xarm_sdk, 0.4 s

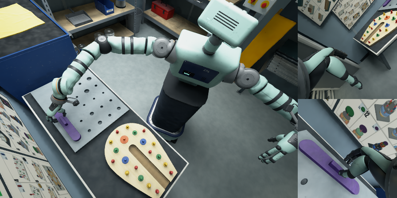R 598 -590 91, 0 0 -100, 91 -41 0, 30, tips 12 18 105, 18 60 105, 4 60 105. L 459 305 322, 0 0 -100, -91 42 0, 81, tips 13 10 103, 18 -89 104, 3 -90 105. Base. Camera 743 -134 794, -54 -8 -84, -34 93 13
right.set_servo_cartesian([598.3, -589.5, 91.3, -179.7, 0.1, 66.1])
right.set_gripper_position(317)
right.move_thumb(12.4, 17.7, 104.7)
right.move_index(18.0, 60.5, 105.1)
right.move_middle(3.5, 60.3, 105.4)
left.set_servo_cartesian([459.1, 305.3, 322.5, 179.9, -0.1, -115.0])
left.set_gripper_position(850)
left.move_thumb(12.7, 10.3, 103.3)
left.move_index(17.8, -89.0, 104.3)
left.move_middle(3.4, -89.5, 105.2)
base.move(0.0, 0.0, 0.0)

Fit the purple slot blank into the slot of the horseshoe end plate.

right.set_servo_cartesian([599.9, -586.0, 82.7, -179.7, 0.1, 66.5])
right.set_gripper_position(321)
right.move_thumb(12.4, 17.8, 104.7)
right.move_index(17.9, 60.0, 105.1)
left.set_servo_cartesian([459.1, 305.2, 322.5, 179.9, -0.1, -115.0])
